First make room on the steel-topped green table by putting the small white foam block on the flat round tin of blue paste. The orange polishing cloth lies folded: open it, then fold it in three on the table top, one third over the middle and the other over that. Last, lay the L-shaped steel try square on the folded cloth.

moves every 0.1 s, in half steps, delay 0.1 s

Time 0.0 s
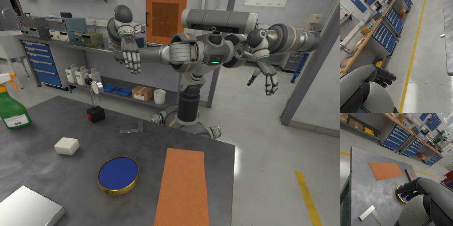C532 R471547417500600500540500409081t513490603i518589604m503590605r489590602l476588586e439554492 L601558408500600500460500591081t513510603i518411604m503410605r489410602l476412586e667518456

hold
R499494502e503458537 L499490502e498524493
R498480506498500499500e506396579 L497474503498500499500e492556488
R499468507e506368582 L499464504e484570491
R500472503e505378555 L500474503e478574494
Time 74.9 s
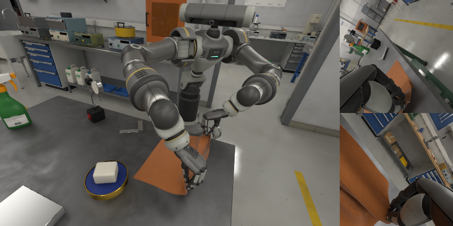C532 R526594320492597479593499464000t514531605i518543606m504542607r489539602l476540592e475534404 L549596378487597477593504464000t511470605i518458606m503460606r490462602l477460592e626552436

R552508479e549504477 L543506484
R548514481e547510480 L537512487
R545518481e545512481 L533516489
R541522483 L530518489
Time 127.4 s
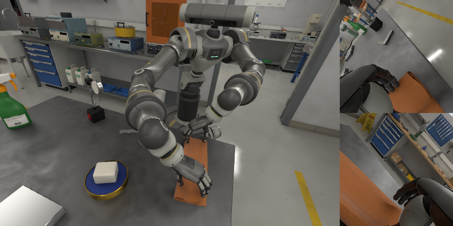C532 R527602323510599492598489481049t513509605i518570605m504570605r489570602l477572592e482556403 L536601372505599485598492481048t512491605i518430605m503431606r490430602l477428592e603548433

R507514498 L507514498
R504510498 L506508500
hold
hold
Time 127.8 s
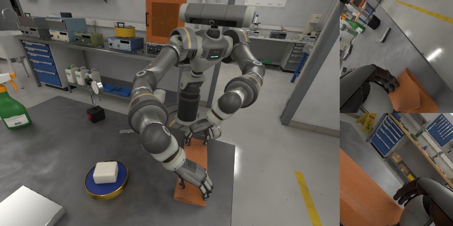C532 R528604323510599493598489481049t513509605i518570605m504570605r489570602l477572592e483558403 L538604372506599485598491481048t512491605i518430605m503431606r490430602l477428592e603549433

L498502499m500499500
hold
hold
L500500500
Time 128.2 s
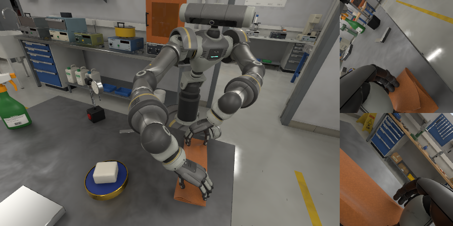C532 R528604323510599493598489481049t513509605i518570605m504570605r489570602l477572592e483558403 L538604372506599485598491481048t512491605i518430605m503430605r490430602l477428592e603549433

Rt500501500 Lm500500499
R500500506501500498500 L500500494496500502500
R504502514503500500500 L498500487489500504500
R506502524504500501500e479494509 L497500482485502505500
R508502528506500502500t501500500e475492510 L498502477483502507500m500500501
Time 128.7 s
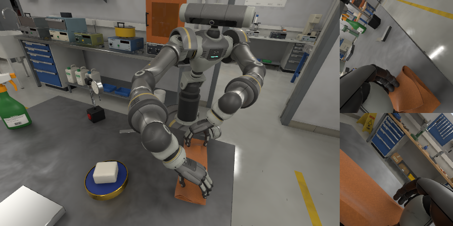C532 R529604325509599494598490481048t512509604i518570605m504570605r489570602l477572592e482558404 L537604370504598479598492481048t512491605i518430605m503430605r490430602l477428592e604550433

R506502529506500502500 L497502476481502507500
R508502528507500501500 L495502475481502507500
R506502529507500501500 L495500475481500507500
R505502531506498502500t502500500 L497500476479500506500
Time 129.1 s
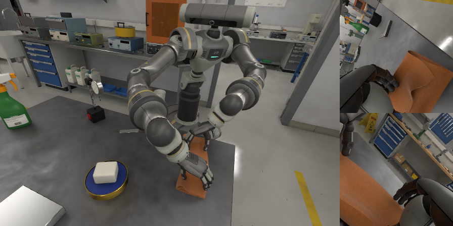C532 R530604332508600499598492480048t512509604i518570605m504570605r489570602l477572592e477557406 L536604364498594466598495481048t512491605i518430605m503430605r490430602l477428592e606552433

R505502525504498501500 L499500480482500506500
R504502517503500500500 L499502486488500505500
R503500508503500500500 L498502490
Rt501499500 L498500496
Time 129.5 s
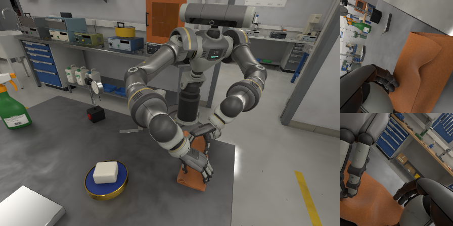C532 R531605336507600502598494481048t513509604i518570605m504570605r489570602l477572592e473556408 L536604360495589455598496481048t512491605i518430605m503430606r490430602l477428592e607553433

hold
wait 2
R498502499
R496502489 L500500500499500502500
R494500476497500500500
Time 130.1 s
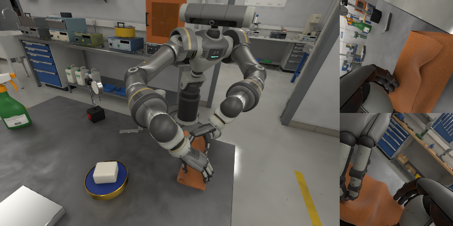C532 R531605337507600502598494481048t513509604i518570605m504570605r489570602l477572592e474556408 L536604360495589455598496481048t512491605i518430605m503430606r490430602l477428592e607554433

R493500468494502500500t499500500
R493500468
R494500471496500499500
R495502472496500499500t499500500
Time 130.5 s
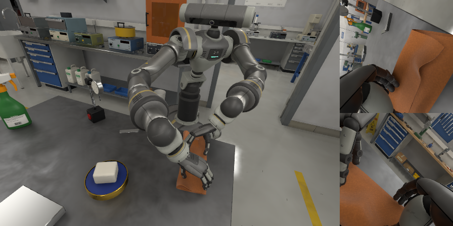C532 R530604330506600500598494481048t514509604i518570605m504570605r489570602l477572592e478557405 L536604360494589455598497481048t512491605i518430605m503430606r490430602l477428592e607554433

R494502471496500499500t499500500
R495500469496500499500
R494500471496500502500t498500500
R494502474496500502500
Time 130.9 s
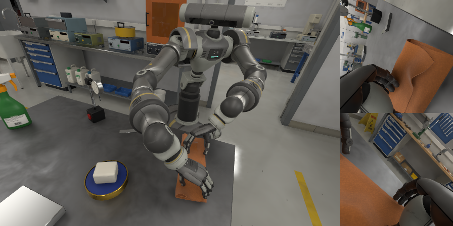C532 R529604324507600497598492481048t513509604i518570605m504570605r489570602l477572592e484557402 L536604360494589455598497481048t512491605i518430605m503430606r490430602l477428592e607554433

R497502485
hold
hold
R500502500500500503500 L503484505504494498500e511478496
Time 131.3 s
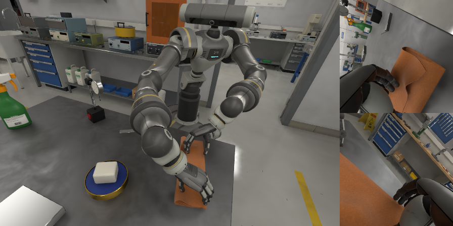C532 R528604320507600495598492481049t512509604i518570605m504570605r489570602l477572592e489556400 L536604360494589455598497481048t512491605i518430605m503430606r490430602l477428592e607554433

R500502500502500504500 L508470512510488498500
R500502500503500505500 L517474523518488497500
R501504498502500507500 L524488534524490497500
R503504497502500507500t500500501 L527496536527494497500
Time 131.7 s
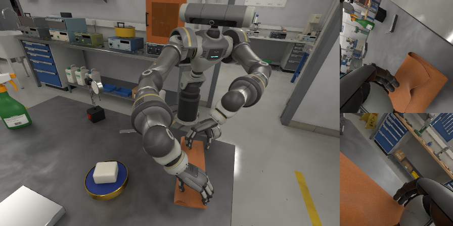C532 R528605321504600496598496481048t512509604i518570605m504570605r489570602l477572592e490555399 L538600363498592462599497488048t512491605i518430605m503430606r490430602l477428592e611549433

R503502500502500507500t501500501 L527504536528498498500
R502502501502500507500 L519514524523500498500
R500502500503500505500t501500500 L511524512514500499500
R501504498503500505500 L503526505508500499500
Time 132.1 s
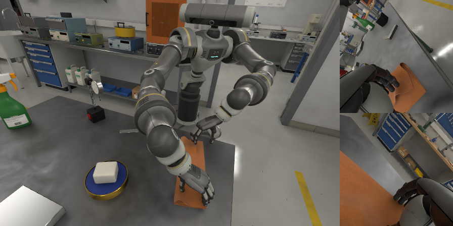C532 R528605320498600498598502481048t512509605i518570605m504570605r489570602l477572592e491555399 L543601370501598480599497490048t512491605i518430605m503430606r490430602l477428592e615549433

R501504498500500506500t501502499i500497500m500499500r500497500l500497500 L502522501506500500500
R500502500t501508499i500494500m500497500r500494500l500494500
Rt501514498i500491500m500495500r500494500l500494500 L498504499
Rt501510499m500495500r500494500l500495500
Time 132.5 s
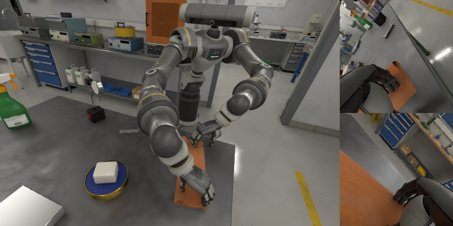C532 R528605320494600499598505481045t513511604i518567605m504569605r489567602l477568592e493554398 L544605371501599484599497490048t512491605i518430605m503430606r490430602l477428592e614551433

Rt500505500m500495500r500494500l500495500
Ri500497500m500496500r500493500l500494500
Rt500501500m500496500l500494500
Rt500502500i500497500m500496500r500496500
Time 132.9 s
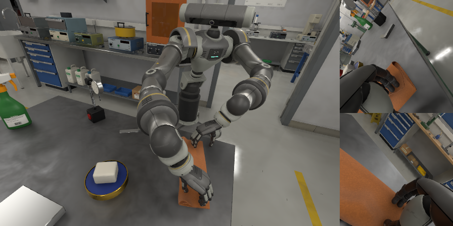C532 R528605320495600499598505481030t513519604i518560605m504563605r489560602l476562592e493554398 L543605371501599484599497490048t512491605i518430605m503430606r490430602l477428592e613551433

Rr500497500l500497500
Rt500501500r500497500l500498500
Rm500499500r500497500l500497500 L502500501
Rt500498500i500503500m500501500r500500501l501500500 L506500505
